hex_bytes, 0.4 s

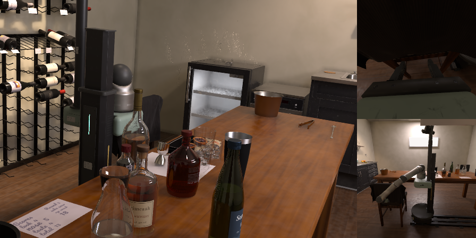R -281 755 2643, 75 60 -30, -44 10 -89, 60. Base. Camera 1331, 2 24 97, 100 -8 0

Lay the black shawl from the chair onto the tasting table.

8598169BF8117E47F0752800800800
